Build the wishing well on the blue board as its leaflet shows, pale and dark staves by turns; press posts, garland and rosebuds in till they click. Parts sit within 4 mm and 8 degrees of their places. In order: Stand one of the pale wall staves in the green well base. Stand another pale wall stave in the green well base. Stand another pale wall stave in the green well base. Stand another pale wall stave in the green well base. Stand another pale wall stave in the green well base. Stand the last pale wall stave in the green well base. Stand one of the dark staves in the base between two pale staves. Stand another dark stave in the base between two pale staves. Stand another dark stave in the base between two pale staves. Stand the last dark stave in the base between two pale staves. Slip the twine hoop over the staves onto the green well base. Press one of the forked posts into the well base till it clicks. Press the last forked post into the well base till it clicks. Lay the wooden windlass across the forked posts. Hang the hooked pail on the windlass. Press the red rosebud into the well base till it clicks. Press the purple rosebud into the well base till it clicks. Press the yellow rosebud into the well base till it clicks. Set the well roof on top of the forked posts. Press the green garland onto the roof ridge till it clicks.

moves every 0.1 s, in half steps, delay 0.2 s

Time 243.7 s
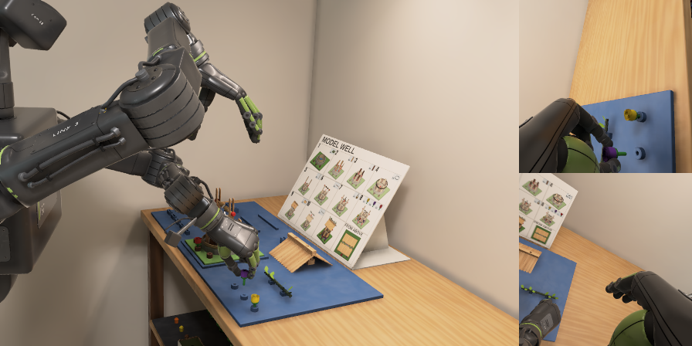C515 R484549511500600500599500515096t515488623i521606624m504606625r487607622l472604602e468524434 L496628529520591537408505539006t515470624i516441626m506456567r490459559l478460554e440589593

L484496527
L479496537
L473496543502500499500
L467496552
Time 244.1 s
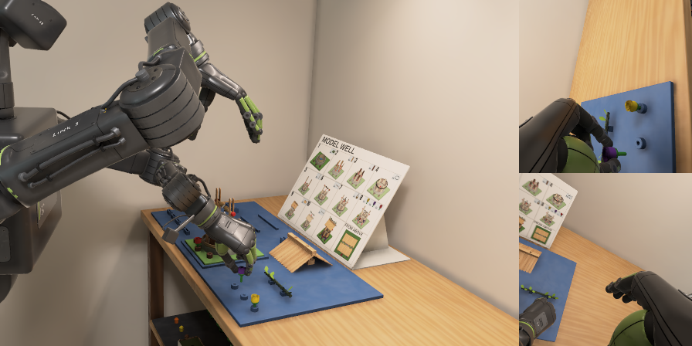C515 R484549511500600500599500515096t515488623i521606624m504606625r487607622l472604602e468524434 L494628533521591537408505539006t515470624i516441626m506456567r490459559l478460554e437589597

L466494558e447482554
L465494561499500498500e440478555
L464494562t501494499r500499500
L465496563
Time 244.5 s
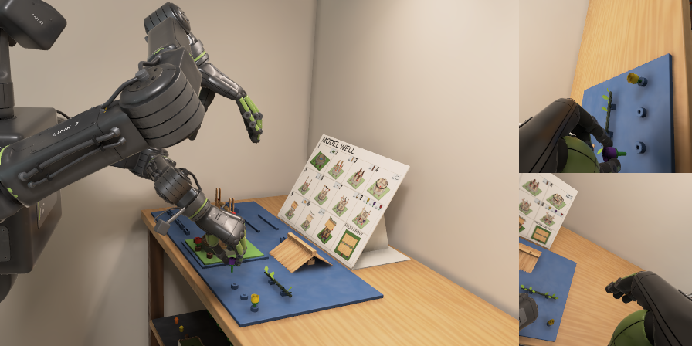C515 R484549511500600500599500515096t515488623i521606624m504606625r487607622l472604602e468524434 L488627544521590538408505539006t515470624i516441626m506456567r490459559l478460554e427586607

L466494562
L468496561
L471496559
L475496554
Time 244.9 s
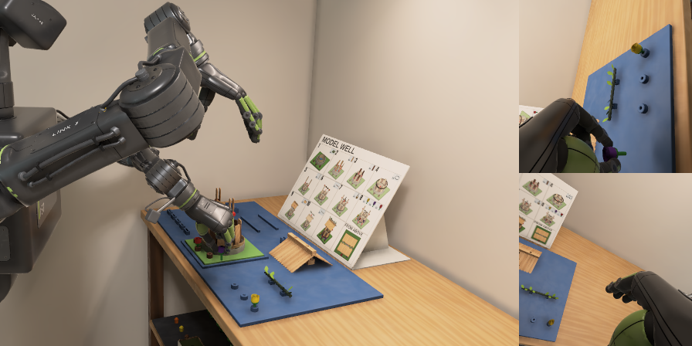C515 R484549511500600500599500515096t515488623i521606624m504606625r487607622l472604602e468524434 L481627558522590537408506539006t515469624i516441626m506456567r490458559l478460554e412581618

L480498546
L483500540
L486502533
L489508524
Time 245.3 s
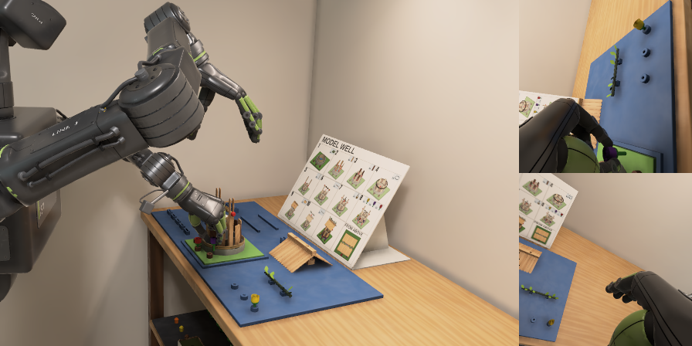C515 R484549511500600500599500515096t515488623i521606624m504606625r487607622l472604602e468524434 L476626571522590537408506539006t515469624i516441626m506456567r490458559l478460554e398576624

L491512515
L494510506
L499506498
L501504497
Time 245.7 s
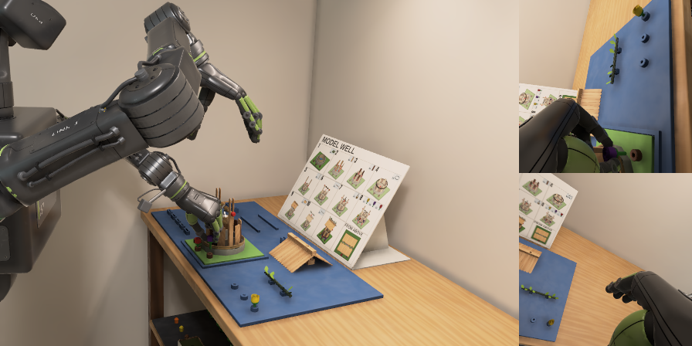C515 R484549511500600500599500515096t515488623i521606624m504606625r487607622l472604602e468524434 L473628577522590537408506539006t515469624i516441626m506456567r490458559l478460554e392573626

L499500498502500499500
hold
hold
L498500497
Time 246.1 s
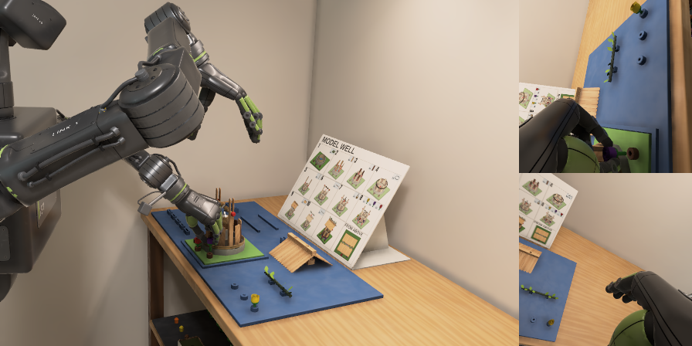C515 R484549511500600500599500515096t515488623i521606624m504606625r487607622l472604602e468524434 L473630577522590537408506539006t515469624i516441626m506456567r490458559l478460554e392574625

L497502495
L497504495
L498506497
L499506498
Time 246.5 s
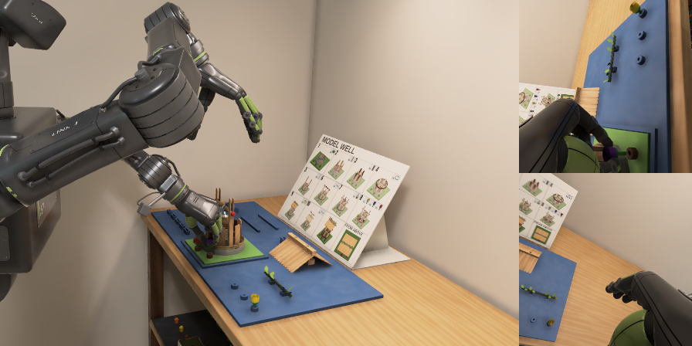C515 R484549511500600500599500515096t515488623i521606624m504606625r487607622l472604602e468524434 L473630577522590538408506539006t515469624i516441626m506456567r490458559l478460554e392574625

L499506498
L498504497
L498504497
hold
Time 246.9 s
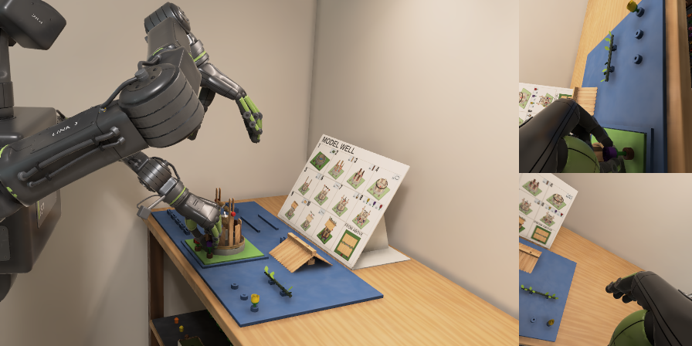C515 R484549511500600500599500515096t515488623i521606624m504606625r487607622l472604602e468524434 L473632576522590538408506539006t515469624i516441626m506456567r490458559l478460554e392575625

hold
hold
L499498498t502490497i501509497
L499500498t503484495i502515495m500500499r500500499
L499504498t503483494i503516494m500500498r500499498l500499498
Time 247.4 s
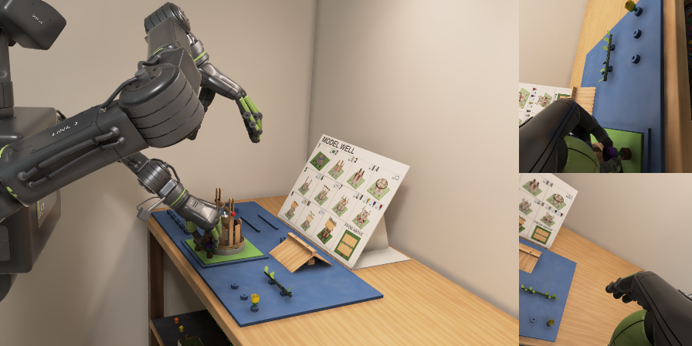C515 R484549511500600500599500515096t515488623i521606624m504606625r487607622l472604602e468524434 L473633576522590538408506539006t515469624i516441626m506456567r490458559l478460554e392575625

L499504498t502483494i503517494m500500497
L499504498r500499498
L499504498m500499498
L499504498
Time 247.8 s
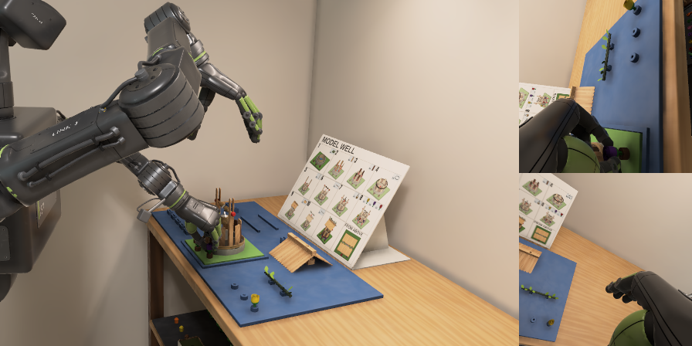C515 R484549511500600500599500515096t515488623i521606624m504606625r487607622l472604602e468524434 L473634576522590538408506539004t516468624i517441626m506456565r490458557l478459552e392576625

L499506498
hold
hold
L499502498
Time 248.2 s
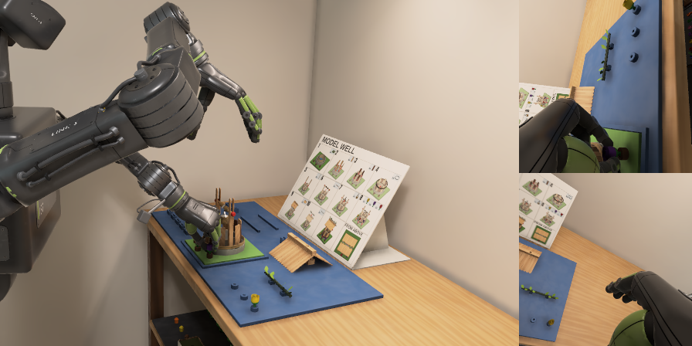C515 R484549511500600500599500515096t515488623i521606624m504606625r487607622l472604602e468524434 L473634576522590538408507539005t515468624i516442626m506455563r490457556l478459552e392576625

L499500498
L497498499
L497496499
L499494498
L499492498
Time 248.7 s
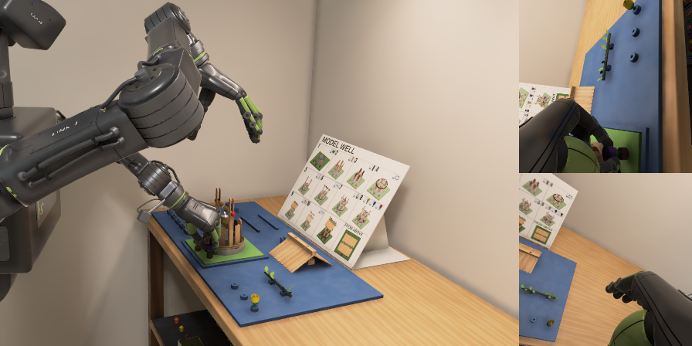C515 R484549511500600500599500515096t515488623i521606624m504606625r487607622l472604602e468524434 L473634576522590538408506539005t516468624i516441626m506455563r490457556l478459552e392576625

hold
hold
hold
L498496497t501487496i501513495
Lt500496499i500504499
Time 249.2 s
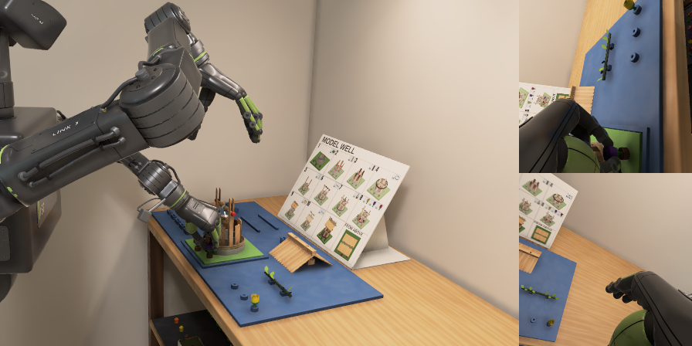C515 R484549511500600500599500515096t515488623i521606624m504606625r487607622l472604602e468524434 L473634577522590537408506539005t516468624i517442626m506455563r490457556l478459552e392576625

Lt500501500i500499500
L499496498t500503500i500497500
Lt500505500i500495500
Lt500508500i500489499m500502503r500501502l500501502
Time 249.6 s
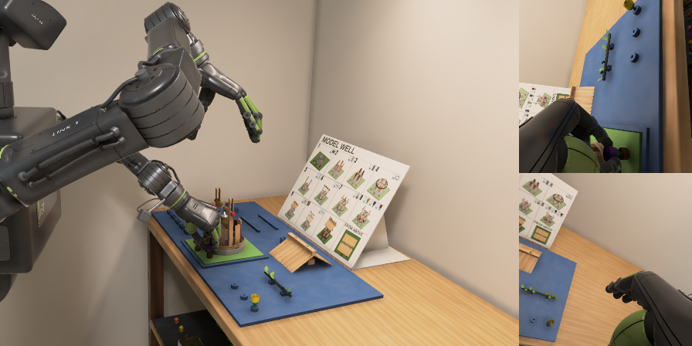C515 R484549511500600500599500515096t515488623i521606624m504606625r487607622l472604602e468524434 L473634576522590538408506539007t516470624i516440626m506455563r490457556l478459552e392576625

Lt499505500i499492499m500501504r500502507l501502505
Lt499501501i499496500m500501507r500502506
Lt499499500m500500506r500501503
Lm500500506r500500502l500500502
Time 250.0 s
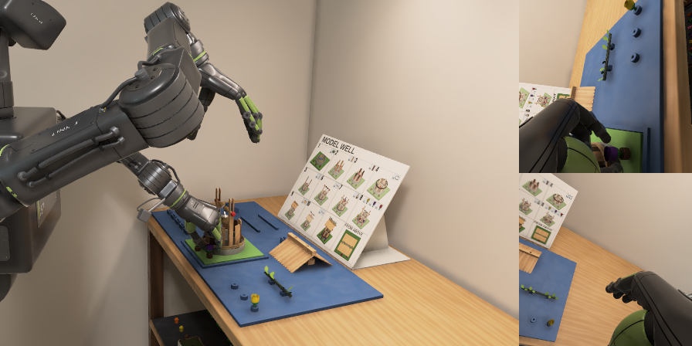C515 R484549511500600500599500515096t515488623i521606624m504606625r487607622l472604602e468524434 L473633577522590538408506539016t516476624i516433625m506456565r490458558l478459553e392576625

Lm500501503r500500502
Lm500500502l500500502
Lm500500502r500500502l500500502
hold
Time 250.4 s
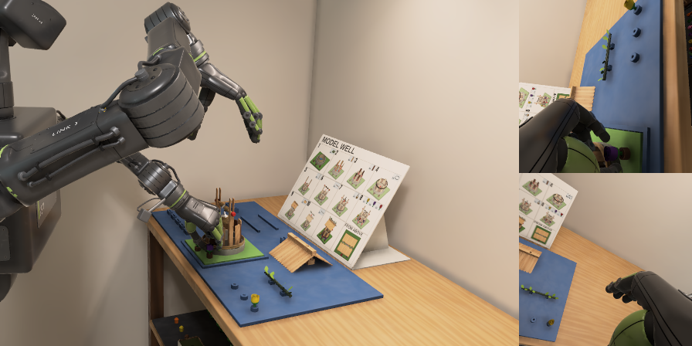C515 R484549511500600500599500515096t515488623i521606624m504606625r487607622l472604602e468524434 L473634577522590538408506539017t515476624i515431626m506457573r490459564l479461558e392576625

hold
hold
L498498497
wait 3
L498490497
L498480494
L499468491
L501462483498496501500
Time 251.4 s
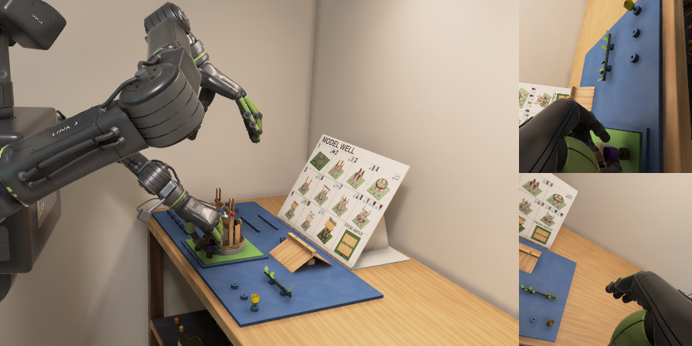C515 R484549511500600500599500515096t515488623i521606624m504606625r487607622l472604602e468524434 L473633576522590537408506539017t515476624i515431626m506457574r490459566l478461559e392575625

L512466464497490502500e547504491
L522478445497484502500e577520479
L529488434494480502500e594534465
L531496430494476502500e599540455
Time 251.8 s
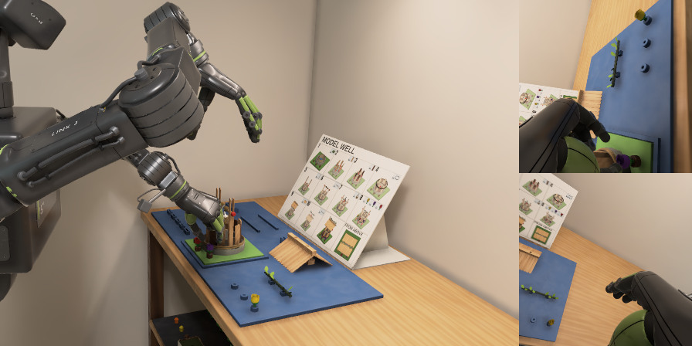C515 R484548511500600500599500515096t515488623i521606624m504606625r487607622l472604602e468524434 L474626572520591537407506535017t515476624i515431626m506457574r490459566l478461559e397575624

L529498434493470500500e594538446
L525496443492468498500
L523498452492468498500
L522498457492468495500
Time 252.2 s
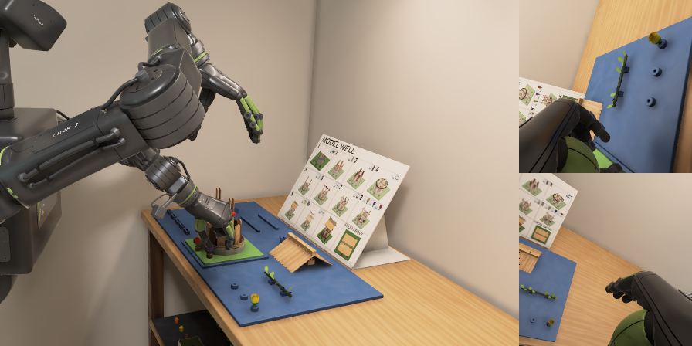C515 R484549511500600500599500515096t515488623i521606624m504606625r487607622l472604602e468524434 L480625558513593535402507517017t515476624i515431626m506457574r490459566l478461559e417583615

L522498460492468495500
L522498460492468495500
L522498460492468495500
L522498460493470497500
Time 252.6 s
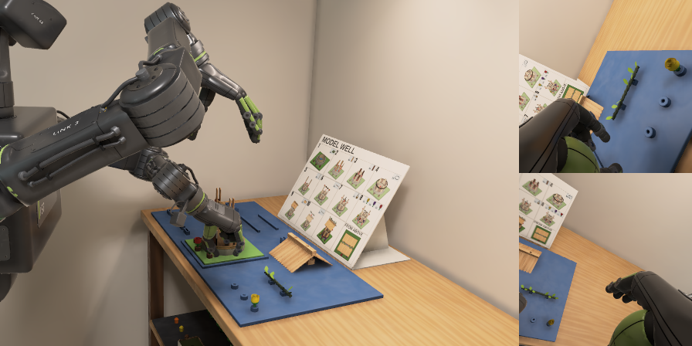C515 R484549511500600500599500515096t515488623i521606624m504606625r487607622l472604602e468524434 L485626548506595531401509492017t515476624i515431626m506457574r490459566l478461559e430589603

L520498461493470497500e541512442
L520498461492468495500e538508445
L520498461492468495500e537492447
L520498461491468497500e543464453
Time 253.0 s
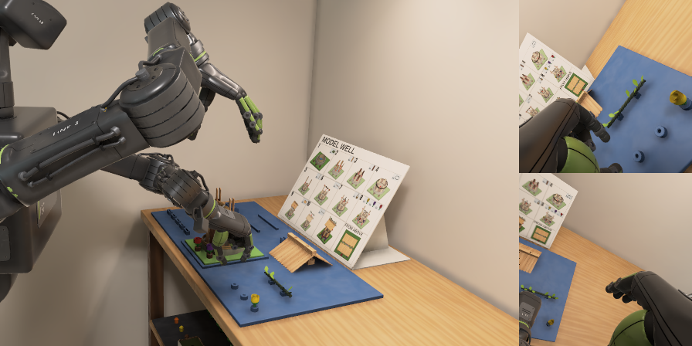C515 R484549511500600500599500515096t515488623i521606624m504606625r487607622l472604602e468524434 L490626541502596527405510471017t515476624i515431626m506457574r490459566l478461559e440593590

L520500461492468498500e546448456
L521498463493468497500e542450454
L521496463492468495500e533458452
L519496464492470495500e528466451
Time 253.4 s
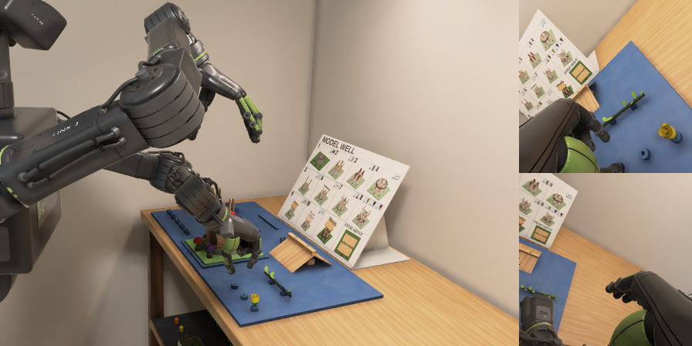C515 R484549511500600500599500515096t515488623i521606624m504606625r487607622l472604602e468524434 L495626531498598520417510446017t515476624i515431626m506457574r490459566l478461559e449587580

L518496465492472495500e523474452
L517498468491472497500e517482453
L515500471493476497500e513488458
L513502475494480499500e509494463
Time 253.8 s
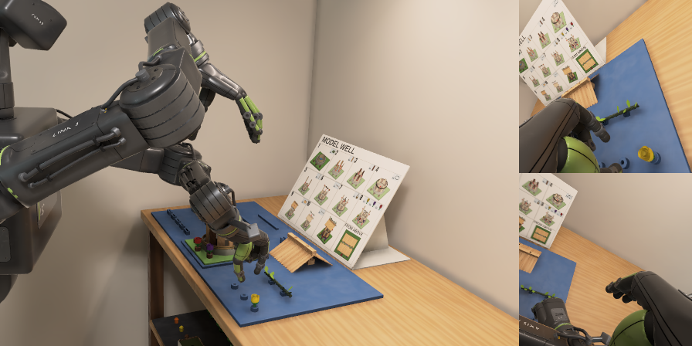C515 R484549511500600500599500515096t515488623i521606624m504606625r487607622l472604602e468524434 L500626523497599514432508427017t515476624i515431626m506457574r490459566l478461559e455579569

L507512481494486499500e506500472
L504514488496490498500e504498483
L501516497e502496492
L499510498e502496496
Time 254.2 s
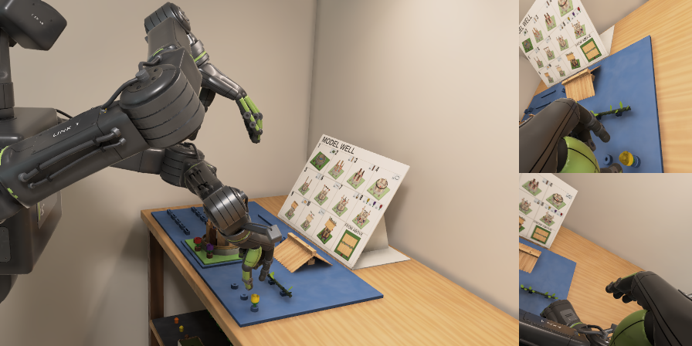C515 R484549511500600500599500515096t515488623i521606624m504606625r487607622l472604602e468524434 L503627517496599509443506418017t515476624i515431626m506457574r490459566l478461559e457578561

L497504499e501496497
hold
hold
hold
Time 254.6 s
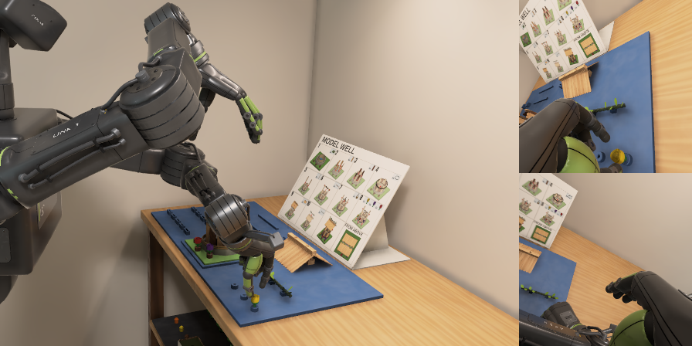C515 R484549511500600500599500515096t515488623i521606624m504606625r487607622l472604602e468524434 L503630516497600508446505416017t515476624i515431626m506457574r490459566l478461559e458577560

L498498501
L498498501
L499498503
L498498504
hold
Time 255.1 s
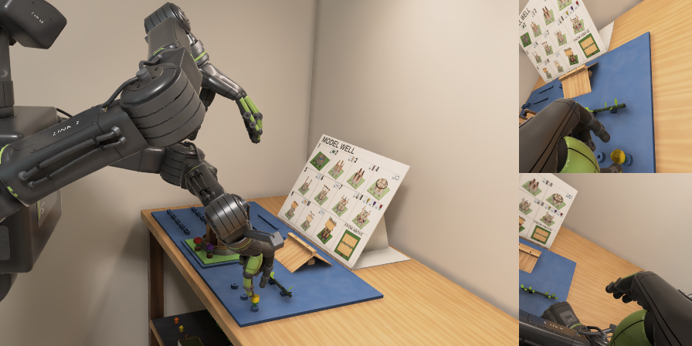C515 R484549511500600500599500515096t515488623i521606624m504606625r487607622l472604602e468524434 L504630516497600508446505416017t515476624i515431626m506457574r490459566l478461559e458577560

hold
hold
L498502501
L498504501e503492498
L497508499e503488498
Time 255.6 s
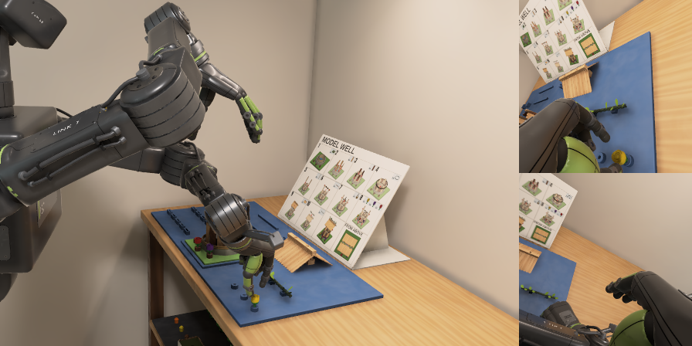C515 R484549511500600500599500515096t515488623i521606624m504606625r487607622l472604602e468524434 L504630517497600508446505416017t515476624i515431626m506457574r490459566l478461559e458577560

L497512499e502492496
L496516500e502496496
L497516502e502496496
L498514501e502496496
